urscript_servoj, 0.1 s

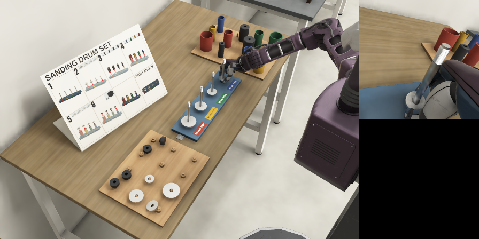R joints 81 53 -115 87 32 -34 113, 593 -271 24, 21 31 -93, 87 -50 3, 16, tips 13 20 104, 12 59 105, 5 37 56, -8 35 50, -18 34 46. Torso joints 730. Base. Camera -72 744 1107, 44 -50 -74, -75 -66 0
servoj([1.4079, 0.9222, -2.0051, 1.5107, 0.5521, -0.5892, 1.9763])
rq_move(206)
set_thumb([0.013, 0.020, 0.104])
set_index([0.012, 0.059, 0.105])
set_middle([0.005, 0.037, 0.056])
set_ring([-0.008, 0.035, 0.050])
set_little([-0.018, 0.034, 0.046])
set_torso([0.730])
set_base([0.000, 0.000, 0.0000])

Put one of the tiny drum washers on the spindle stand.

servoj([1.4057, 0.9224, -2.0027, 1.5121, 0.5474, -0.5917, 1.9795])
rq_move(252)
set_thumb([0.013, 0.023, 0.104])
set_index([0.013, 0.055, 0.105])
set_ring([-0.009, 0.035, 0.049])
set_base([0.000, 0.000, 0.0001])
